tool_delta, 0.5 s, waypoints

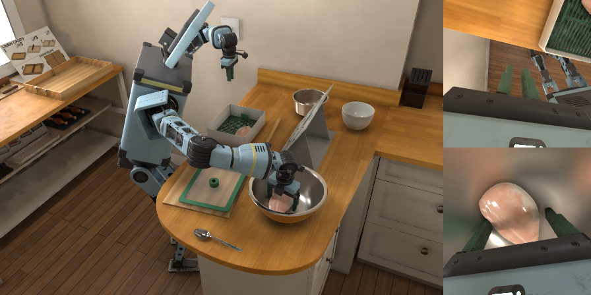R 178 1084 1104, -3 100 8, 78 8 -62, 103. L -5 917 1883, 0 100 0, -46 0 -89, 18. Base. Camera 1107, -3 59 81, 100 6 0

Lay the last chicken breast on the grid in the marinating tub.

R500523504492496500499 L500500500 B500500500
